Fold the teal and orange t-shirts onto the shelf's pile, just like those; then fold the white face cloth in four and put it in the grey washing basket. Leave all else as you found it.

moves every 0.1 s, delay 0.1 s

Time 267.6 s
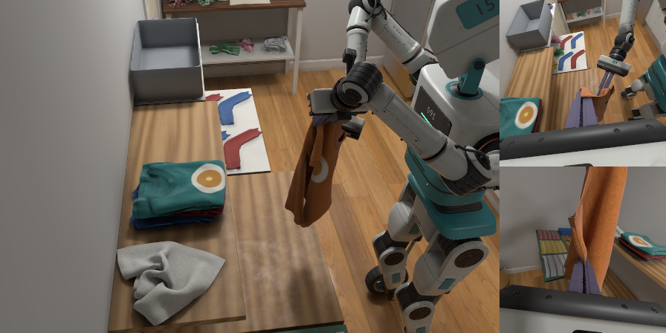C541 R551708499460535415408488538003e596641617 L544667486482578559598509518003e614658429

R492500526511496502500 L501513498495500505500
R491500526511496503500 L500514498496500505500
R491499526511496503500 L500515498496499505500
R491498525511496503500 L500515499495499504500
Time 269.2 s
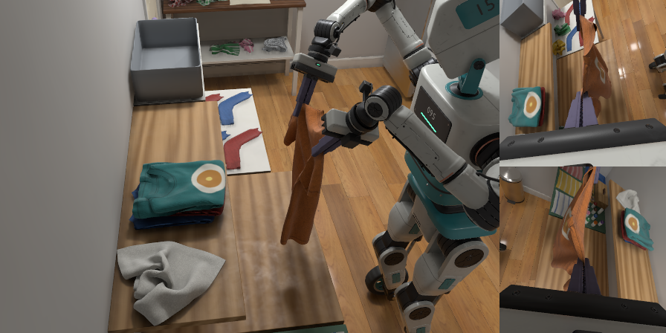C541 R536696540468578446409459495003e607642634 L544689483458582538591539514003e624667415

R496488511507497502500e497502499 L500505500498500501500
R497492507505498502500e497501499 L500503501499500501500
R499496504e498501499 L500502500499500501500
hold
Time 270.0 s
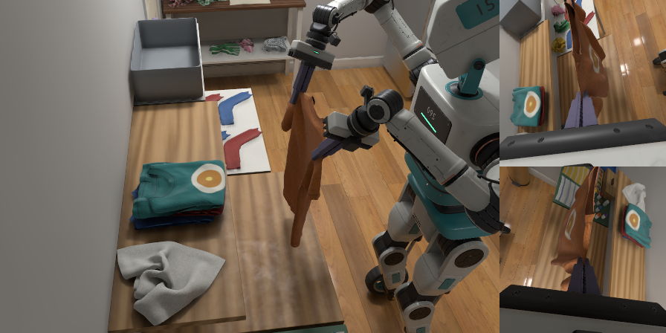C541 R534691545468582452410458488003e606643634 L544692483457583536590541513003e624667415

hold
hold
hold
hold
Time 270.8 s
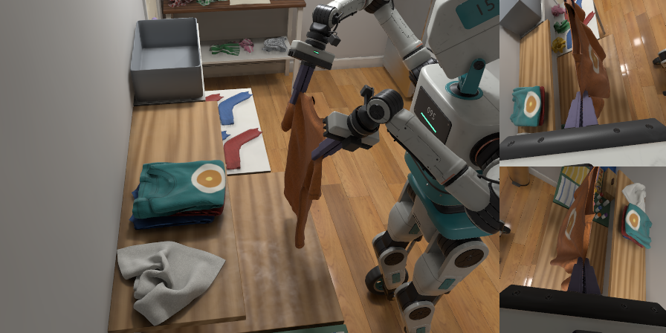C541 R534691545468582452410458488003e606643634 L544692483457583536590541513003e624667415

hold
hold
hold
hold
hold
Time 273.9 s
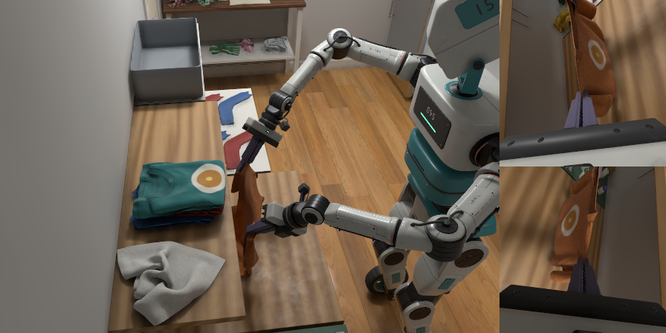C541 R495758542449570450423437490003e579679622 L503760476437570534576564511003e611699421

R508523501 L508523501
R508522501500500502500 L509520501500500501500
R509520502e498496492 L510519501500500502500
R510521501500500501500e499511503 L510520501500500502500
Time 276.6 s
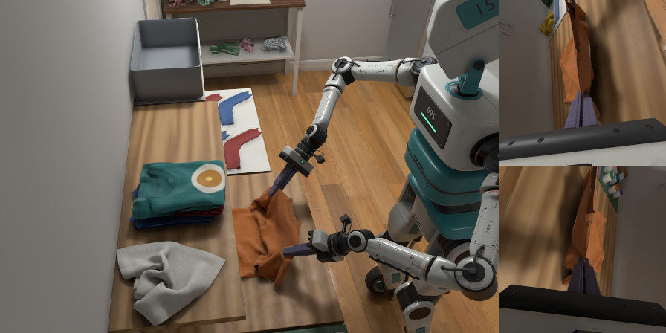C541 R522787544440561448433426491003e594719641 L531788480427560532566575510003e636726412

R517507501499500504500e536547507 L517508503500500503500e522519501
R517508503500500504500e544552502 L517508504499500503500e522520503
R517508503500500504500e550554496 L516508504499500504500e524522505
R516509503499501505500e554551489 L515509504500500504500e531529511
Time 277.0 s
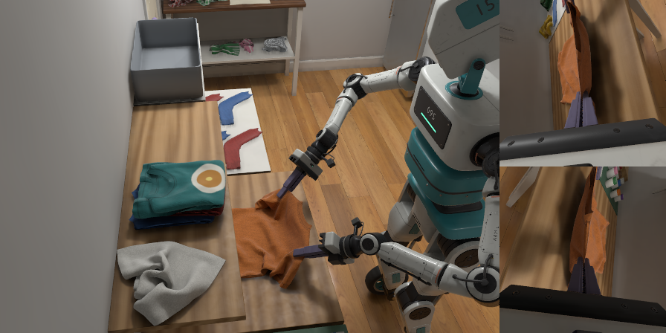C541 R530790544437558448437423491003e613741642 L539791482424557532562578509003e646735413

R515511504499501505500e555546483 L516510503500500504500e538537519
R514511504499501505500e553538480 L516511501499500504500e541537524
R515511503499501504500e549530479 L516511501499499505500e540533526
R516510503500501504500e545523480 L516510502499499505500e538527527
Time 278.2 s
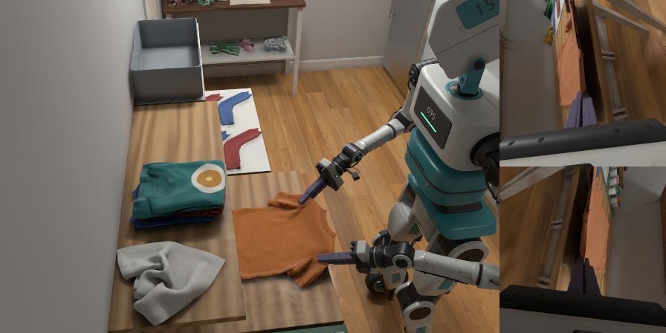C541 R548800548428546448450414494003e659763626 L557801484416546531550586508003e684758437

hold
L500500500
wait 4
R497495500500499500526e499501498 L497495500500500500525
R496491500 L496491499e499502502
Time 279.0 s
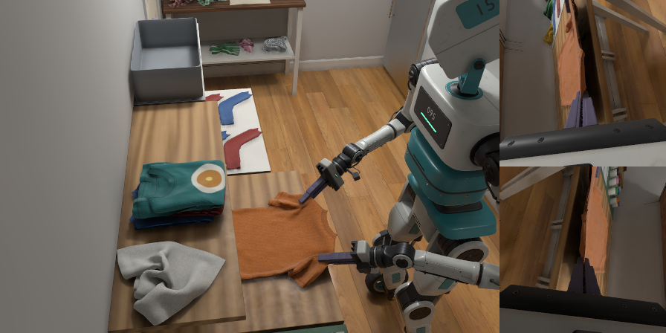C541 R548800548428546448450414493003e659763626 L557801484417546531550586508003e683758436

R502492503500500499500e505500498 L503493497e506501504
R511496508500500498500e516498499 L513497495500500499500e515498503
R523497515500500497500e528494502 L526497493501500497500e525493502
R530496521500500496500e536490503 L533497491501500496500e532489501
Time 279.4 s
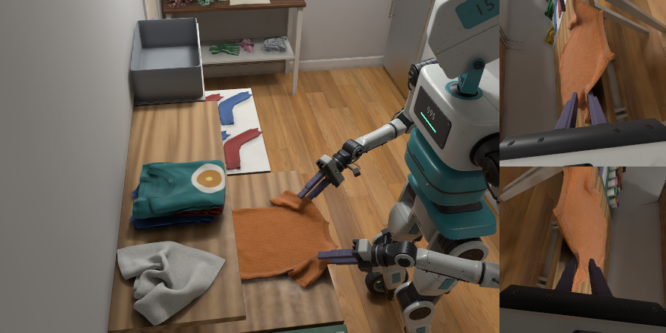C541 R551797550429547447448415493029e665762626 L561798482417547531551586508028e690757438

R527495520500500495500e530490504 L530496491500501496500e528488500
R519495516500500495500e518491507 L522495492499502496500e519489496
R509494512499502496500e510494505 L512494493495505497500
R501491509497504496500 L505492494492508499500
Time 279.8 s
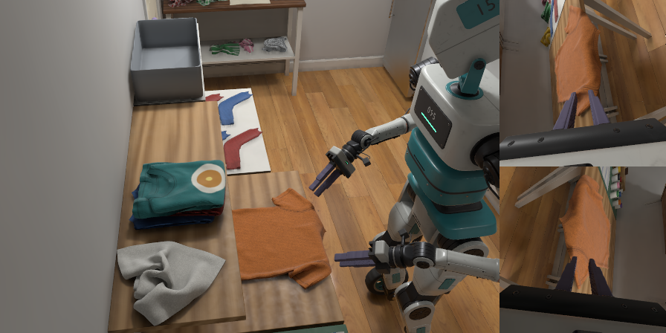C541 R561795558433552447442419493029e675758628 L573796479421552532557582506028e698752435

R497489506496505496500 L502491495491510500500
R497488505496505496504 L502491496491510500505
R496487506497505496500 L501491496490510500500
R496487505497505496500 L501490496490511500500
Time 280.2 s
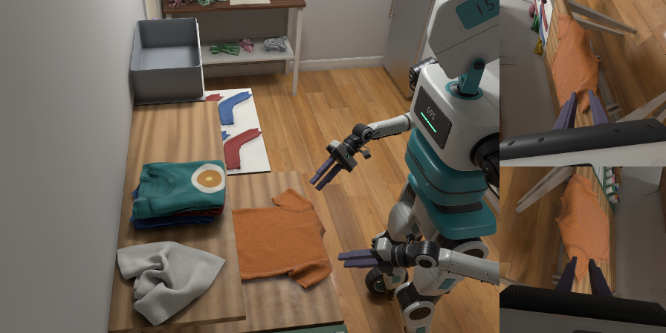C541 R561789561432553449437422502029e675759626 L574792476426557536556581485028e693745423

R496487505497505497500 L502490497491511499500
R496486504496505497500 L502489497491510500500
R495487503496505496500 L502490497490510500500
R494488502497505496504 L502490498490510500504
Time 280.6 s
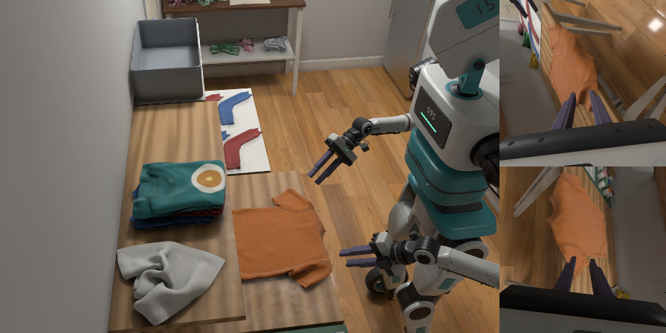C541 R559783563431554451433426512033e674761623 L574787475432563538552578465033e686737414

R494489502497505496500 L501491498491510500500e484480482
R494489503496505496500 L501492497491510499500e483480483
R494491502496505497500 L501492497491510499500
R494493501497505497500 L502493497491510500500
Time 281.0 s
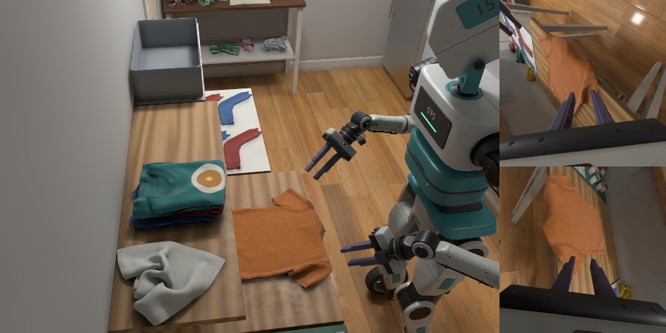C541 R556778565431556454430432522037e671763619 L575783474440570538545569444037e679729407

R493494501496506496500 L502495497491510500500
R493496500495506495500 L501496497491510500500
R493498499495508493500 L501497497491510500500
R492499498494509492500 L501498497492509500500
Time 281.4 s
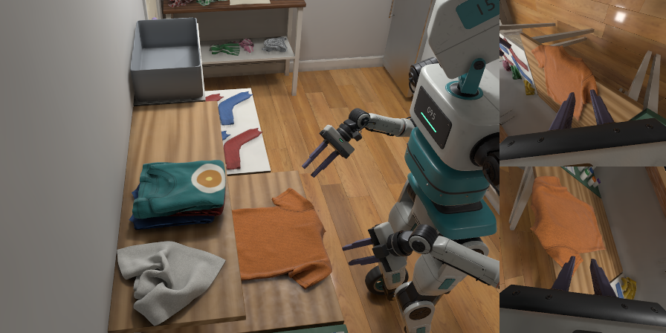C541 R553777565431558456428438532037e666766613 L576781472445574537536562430037e675725404

R490498497493509493500 L502498497492508500500
R488498498493510493500 L502498496492508500500
R487499497493510493500e482506474 L502498497492509499500
R487499495493509492500e481505474 L501498497492509499500
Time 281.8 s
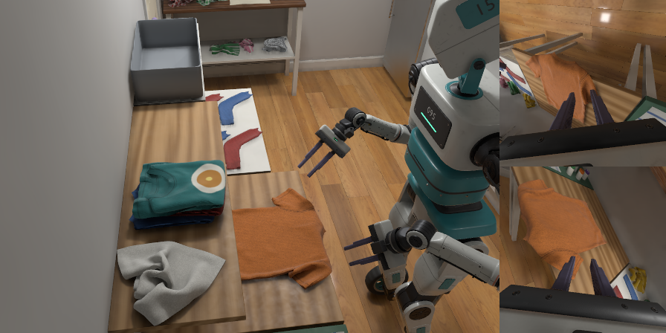C541 R548776564432561460428451549037e659769603 L576780471449579534526552419037e671724403

R486499495494509492500 L502499497492508500500
R485499495494510493500e479502483 L502499497493508500500
R485499493493510493500e475501505 L502499498493509500500
R485500492493510492500e471498525 L502499497492509500500
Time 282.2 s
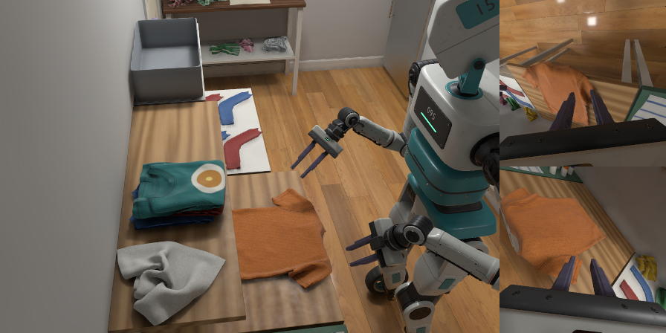C541 R542775561433565463431465564037e649770598 L577779470454583531515542410037e668723403

R484501493493509493500e469495526 L502499498492508500500
R484501493493509493506e471495517 L502499498492508500500
R484500492494509493500e472495509 L502500497492508500500
R484499490494508493500e473494504 L503500498492508499500
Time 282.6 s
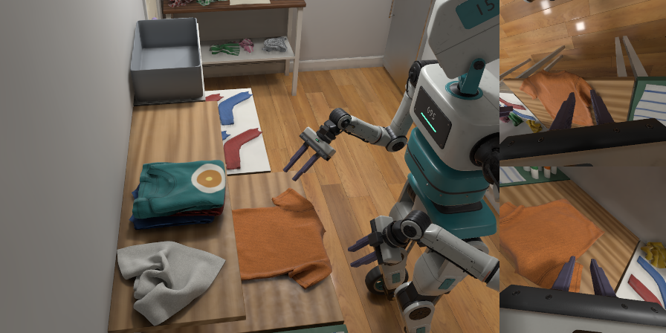C541 R535776558436569466438480576037e636768606 L578779469458587526502530405037e665724404

R486500485495506495500e474493506 L503500498492508499500
R487501480496505496500e474491510 L504500498492508500500
R488501473497504497500e469487512 L505499498493508500500
R488501465497504497500e464484509 L505500498493508500500
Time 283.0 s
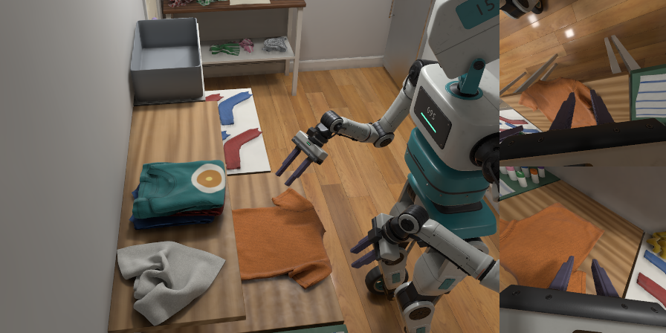C541 R528776551438572467445490583043e623764609 L580779468461590520490518402037e662725404

R489503459496504497500e460481503 L505500498493508500500
R489503456496504497500e461479496 L506500498493508499500
R490503456497504497500e464480487 L506500499493507499500
R491502457497503497500e470482481 L505500499494507500506
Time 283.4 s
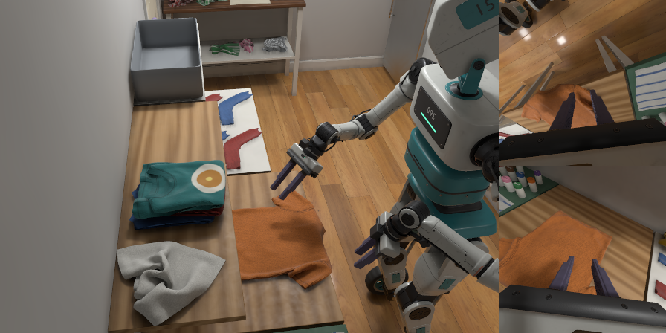C541 R523778533439573469451497587043e606755607 L582778467464592515478507403037e660725404

R493501467497502498500e479487483 L504501499495505500500
R496500478498501499500e488492487 L503500499497503500500
R499500489
R500499496
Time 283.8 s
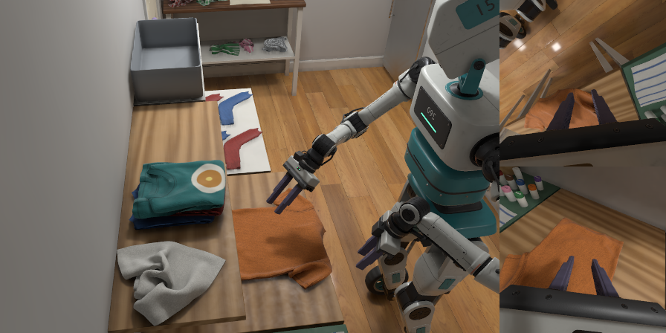C541 R520778520440574469454500589043e599751601 L584779467464593512471501404043e659725404

L500501500500500500500
hold
hold
hold
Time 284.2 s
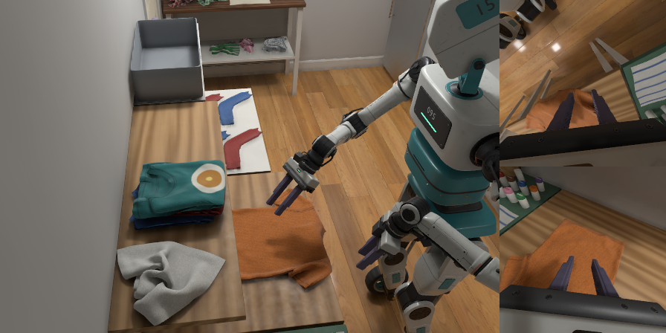C541 R520778520440574468453500589043e599751601 L584779467464593512471501404043e660725404

B504500500
B515500500
B530500500
L498501500 B544500501
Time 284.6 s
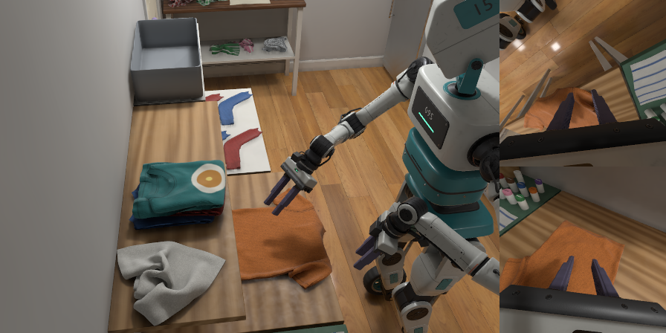C541 R511778519440573468453500588043e593751600 L575779466464593512471501404043e653725404

B552500501
B555500501
B553500500
B545500500
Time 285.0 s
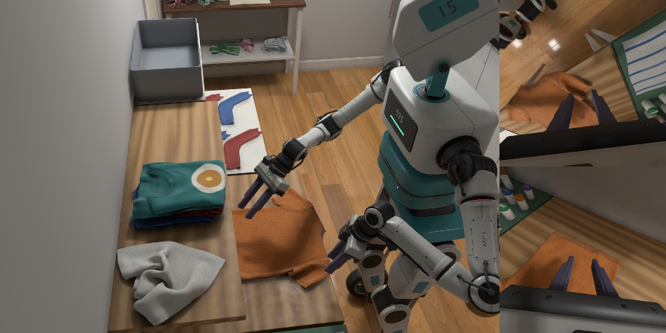C541 R490778515440574468453500588043e569751597 L554779462464593512472501404043e630725400

B533500501
B518500501
hold
hold
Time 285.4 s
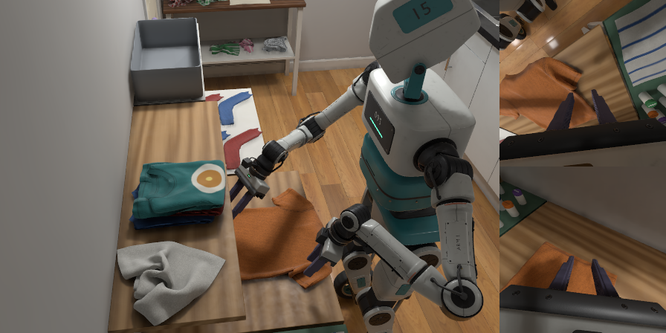C541 R480778514441574468453501588043e559751595 L544779461465593512472501404043e620725399

hold
hold
hold
hold
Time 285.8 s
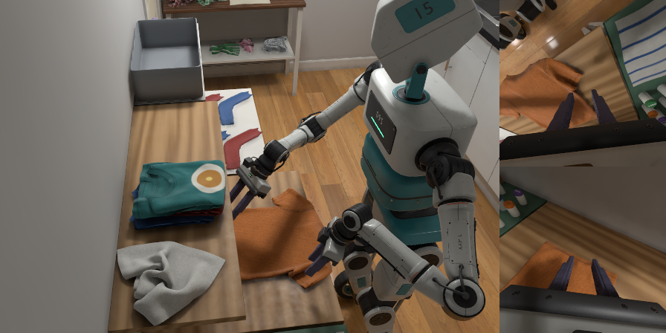C541 R481778514440574468453500588043e560751595 L545779461464593512472501404043e621725399

hold
R499502494e495496498 L500502502
R498504486e491493494 L499504504
R498507477e489490487 L499507505
R497510470e487488482 L500510507
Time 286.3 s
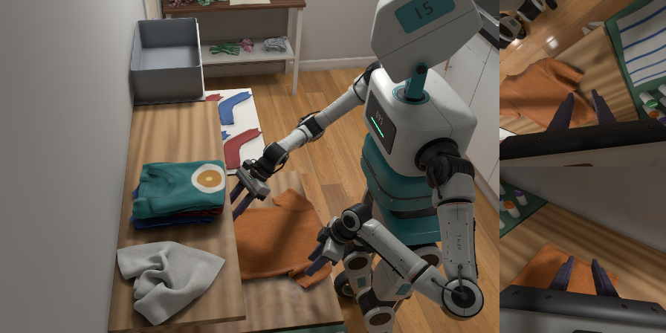C541 R480780509440574468453500588043e557748592 L544780462464593512472501404043e620727400

R496513466e487487477 L500513508
R497516464e489487473 L500516508
R498517464e492488472 L500518508
R498518464500500499493e495488468 L500520507499500500496
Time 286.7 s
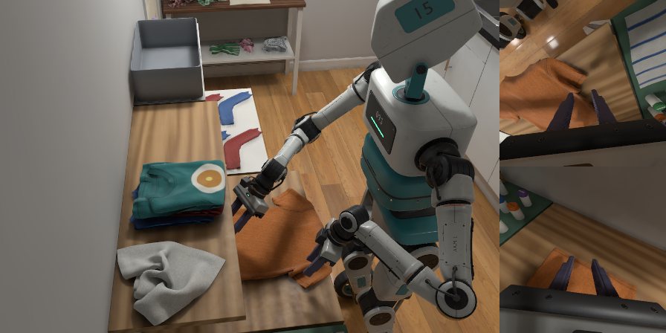C541 R479786494440574468453500588043e552743581 L544786466464593511472501404043e619732403

R499520465e498489466 L499520505
R500521465e501489465 L500521504
R501522468e502487466 L501522503500500501506
R501521472e503485467 L501521503
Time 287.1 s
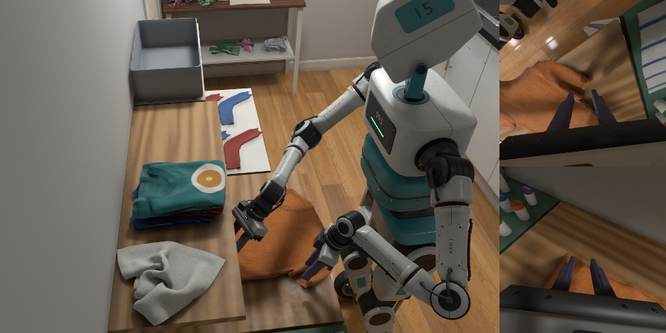C541 R478795479441574469453500588036e551737564 L544796468464593511472500404039e620737406

R501516480e503487474 L500517502
R502511487e502490482 L499512500
R501506494 L500506500
R500502498
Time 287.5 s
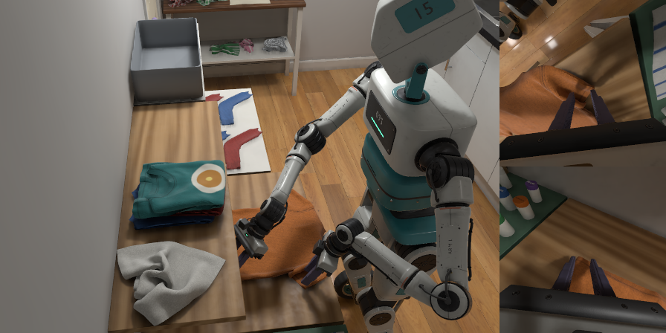C541 R478802471441574469453500589036e553733556 L544803468464593511472500404039e621739407

L500500500
hold
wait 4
R501500500
hold
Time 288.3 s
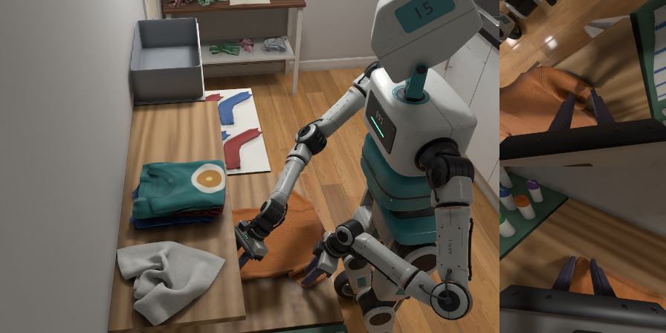C541 R478802470441574468453501588036e553733556 L544803468464593511472500404039e621738407

hold
hold
R500501500 L500503500
L501506500
L501505500
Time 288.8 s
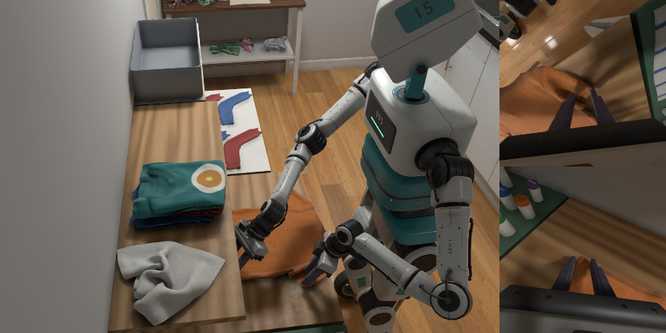C541 R478802471441574468453501588036e553733556 L544804468464593511472500404039e622739407

hold
hold
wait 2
R500502500 L500501500
R500503500 L500503500
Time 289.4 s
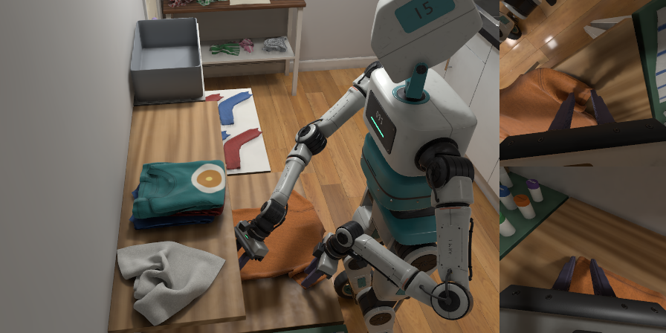C541 R478802471441574468453501588036e553733556 L544805468464593511472500404039e622739407

R500504500 L500504500
R500504500 L500503500
R500503500 L500503500
R500503500 L500504500
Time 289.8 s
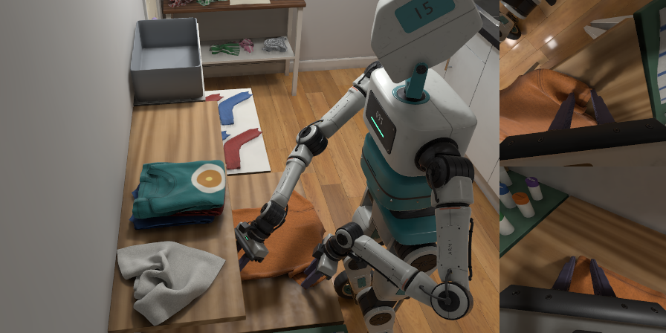C541 R478804470441574468453501588036e553733555 L544806468464593511472500404039e622739407

R500504500 L500504500
R500503500 L500503500501500499500
hold
R500501500 L500502500500500500500
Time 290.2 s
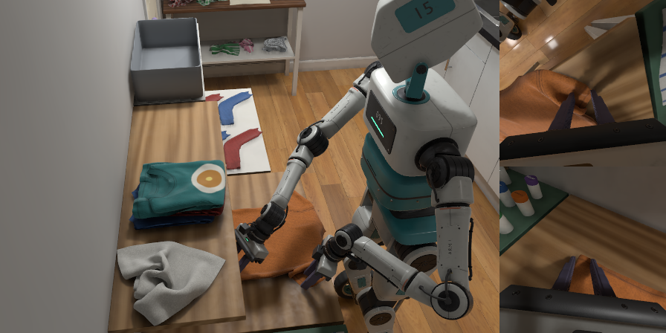C541 R478805470441574468453501588036e554733554 L544807468464593511472501404039e622739407

hold
hold
R500500500500500500495 L501502500500500500495
R500501500
R500503500 L500503500
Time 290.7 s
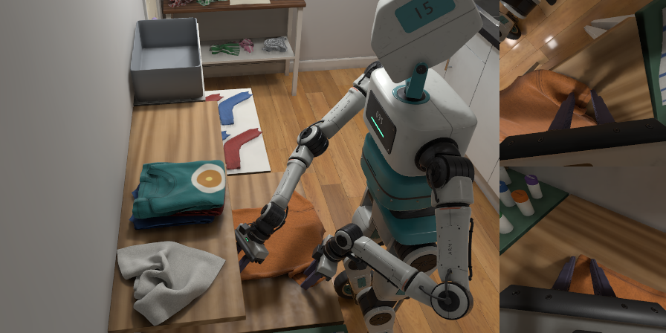C541 R479805470441574468453501588034e554733554 L544807468463592511472500404039e622740407

R500504500
R500504499 L501503500
R502504498
R499501500500500500496 L500500500500500500495
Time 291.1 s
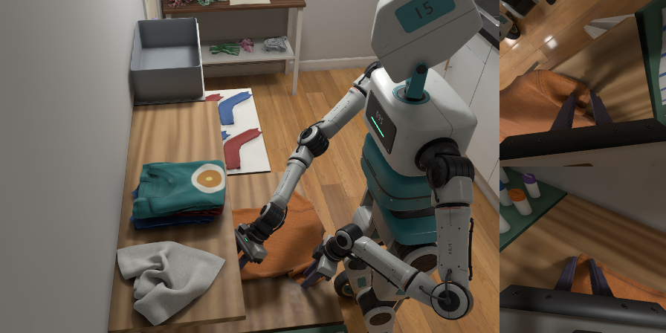C541 R478806471441574469454500589031e554733554 L544807468463592511472500404034e622740408

hold
hold
L500501500
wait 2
R500501500500499500500
R500501500499497500500
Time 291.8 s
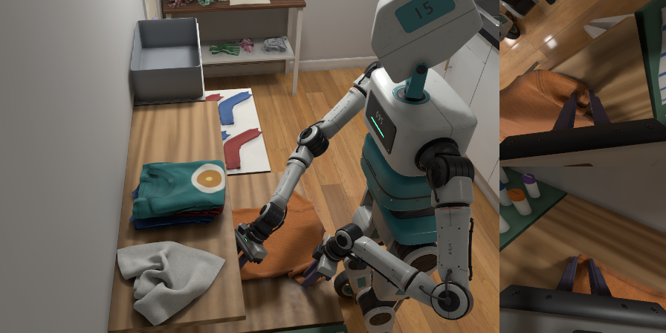C541 R477806471441574468453500588027e554733554 L544807468463592511472500404029e622740407

R500501500499495501500e494499509
R500500500499493502500
R500500499499492502500e492498513
R500501499498491501500e490495513
